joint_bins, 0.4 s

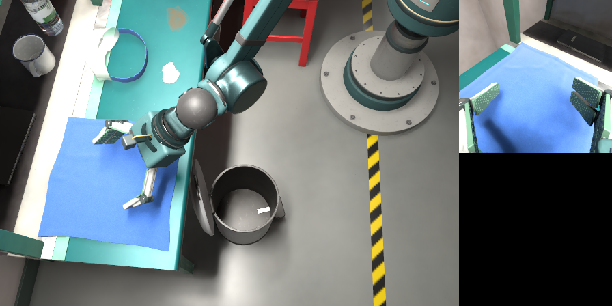R joints 1 57 138 -22 44 -158, 1212 -97 796, 72 -27 -64, -28 -96 9, 164. Torso joints 130. Camera 1170 317 1720, -21 -28 -94, -76 64 -2

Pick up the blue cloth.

128 131 130 128 128 128 255 128
